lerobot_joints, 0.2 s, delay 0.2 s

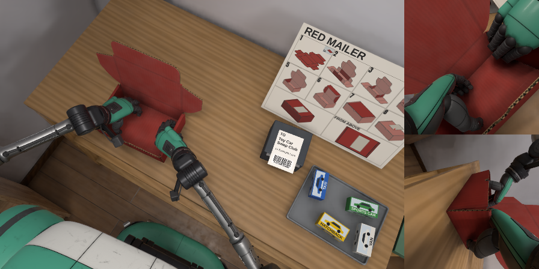R joints 36 14 -59 103 19 -48 -37, 473 133 25, 66 8 -74, -1 99 10, 10, tips 10 35 123, 20 60 123, 4 59 124, -13 62 122, -27 64 110. L joints 5 69 -16 121 45 -52 29, 451 288 17, 0 1 -100, -98 22 0, 67, tips 13 -6 124, 21 -89 125, 3 -87 125, -13 -87 121, -27 -90 109. Torso joints 226. Base. Camera 200 -77 960, 31 13 -94, 43 -90 2
{"right_j1.pos": 35.5, "right_j2.pos": 13.8, "right_j3.pos": -58.5, "right_j4.pos": 102.5, "right_j5.pos": 19.0, "right_j6.pos": -47.7, "right_j7.pos": -37.4, "right_grip.pos": 10, "right_thumb_x.pos": 10.3, "right_thumb_y.pos": 34.8, "right_thumb_z.pos": 122.6, "right_index_x.pos": 20.4, "right_index_y.pos": 60.3, "right_index_z.pos": 123.5, "right_middle_x.pos": 4.3, "right_middle_y.pos": 59.0, "right_middle_z.pos": 123.9, "right_ring_x.pos": -12.6, "right_ring_y.pos": 62.2, "right_ring_z.pos": 121.8, "right_little_x.pos": -27.4, "right_little_y.pos": 63.9, "right_little_z.pos": 109.5, "left_j1.pos": 5.2, "left_j2.pos": 68.7, "left_j3.pos": -16.0, "left_j4.pos": 121.2, "left_j5.pos": 44.7, "left_j6.pos": -52.2, "left_j7.pos": 28.7, "left_grip.pos": 70, "left_thumb_x.pos": 13.3, "left_thumb_y.pos": -5.9, "left_thumb_z.pos": 124.1, "left_index_x.pos": 20.8, "left_index_y.pos": -88.8, "left_index_z.pos": 124.9, "left_middle_x.pos": 3.5, "left_middle_y.pos": -87.2, "left_middle_z.pos": 124.6, "left_ring_x.pos": -12.8, "left_ring_y.pos": -87.5, "left_ring_z.pos": 121.4, "left_little_x.pos": -27.1, "left_little_y.pos": -90.2, "left_little_z.pos": 108.8, "t1.pos": 226.1, "forward.pos": 0.0, "left.pos": 0.0, "turn_left.pos": 0.0}

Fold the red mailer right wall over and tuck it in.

{"right_j1.pos": 35.3, "right_j2.pos": 14.5, "right_j3.pos": -59.7, "right_j4.pos": 99.5, "right_j5.pos": 19.1, "right_j6.pos": -42.6, "right_j7.pos": -39.7, "right_grip.pos": 0, "right_thumb_x.pos": 16.9, "right_thumb_y.pos": 53.9, "right_thumb_z.pos": 115.8, "right_index_x.pos": 20.4, "right_index_y.pos": 59.0, "right_index_z.pos": 122.2, "right_middle_x.pos": 4.3, "right_middle_y.pos": 56.9, "right_middle_z.pos": 123.0, "right_ring_x.pos": -12.6, "right_ring_y.pos": 62.8, "right_ring_z.pos": 121.9, "right_little_x.pos": -27.3, "right_little_y.pos": 64.4, "right_little_z.pos": 109.5, "left_j1.pos": 4.4, "left_j2.pos": 67.5, "left_j3.pos": -17.1, "left_j4.pos": 119.4, "left_j5.pos": 43.7, "left_j6.pos": -50.3, "left_j7.pos": 28.0, "left_grip.pos": 68, "left_thumb_x.pos": 15.3, "left_thumb_y.pos": -8.0, "left_thumb_z.pos": 124.5, "left_index_x.pos": 21.1, "left_index_y.pos": -87.2, "left_index_z.pos": 125.1, "left_middle_x.pos": 3.6, "left_middle_y.pos": -86.7, "left_middle_z.pos": 125.6, "left_ring_x.pos": -12.8, "left_ring_y.pos": -87.5, "left_ring_z.pos": 121.4, "left_little_x.pos": -27.8, "left_little_y.pos": -89.9, "left_little_z.pos": 108.4, "t1.pos": 224.2, "forward.pos": 0.0, "left.pos": 0.0, "turn_left.pos": 0.0}
